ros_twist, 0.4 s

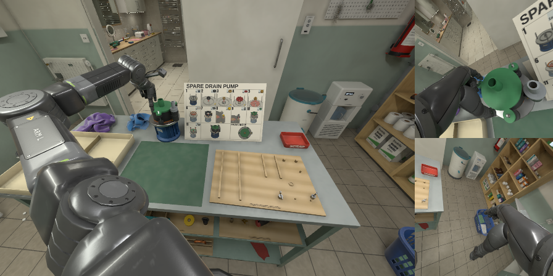R 376 -332 448, 0 0 -100, 100 0 0, 96, tips 15 -12 123, 21 106 124, 4 106 125, -13 107 122, -28 104 102. L 349 731 206, 0 0 -100, -61 -79 0, 57, tips 15 2 124, 15 -96 126, 6 -43 74, -10 -40 66, -22 -39 60. Base. Head 45 40. Camera 62 61 564, 52 54 -66, 71 -71 -2

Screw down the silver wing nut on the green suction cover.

right_twist: {linear: {x: -0.001, y: 0.000, z: 0.000}, angular: {x: 0.00, y: 0.00, z: 0.00}}
right_gripper: {position: 0.096}
right_thumb: {thumb_x: 0.000, thumb_y: 0.000, thumb_z: 0.000}
right_index: {index_x: 0.000, index_y: 0.000, index_z: 0.000}
right_middle: {middle_x: 0.000, middle_y: 0.000, middle_z: 0.000}
right_ring: {ring_x: 0.000, ring_y: 0.000, ring_z: 0.000}
right_little: {little_x: 0.000, little_y: 0.000, little_z: 0.000}
left_twist: {linear: {x: -0.064, y: -0.013, z: -0.001}, angular: {x: 0.00, y: 0.00, z: 0.00}}
left_gripper: {position: 0.057}
left_thumb: {thumb_x: 0.000, thumb_y: 0.000, thumb_z: 0.000}
left_index: {index_x: 0.000, index_y: 0.000, index_z: 0.000}
left_middle: {middle_x: 0.000, middle_y: 0.000, middle_z: 0.000}
left_ring: {ring_x: 0.000, ring_y: 0.000, ring_z: 0.000}
left_little: {little_x: 0.000, little_y: 0.000, little_z: 0.000}
cmd_vel: {linear: {x: 0.000, y: 0.000}, angular: {z: 0.000}}
head: {pan: 0.00, tilt: 0.00}
